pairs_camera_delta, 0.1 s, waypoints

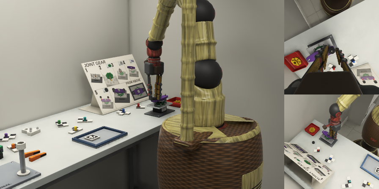R 62 7 1957, 0 97 25, -87 13 -48, 30. Camera 599, -1 -97 -25

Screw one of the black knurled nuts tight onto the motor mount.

position x=+0 y=+1 z=-1 rotation rx=+0.0 ry=-0.2 rz=+0.0 grip=+5
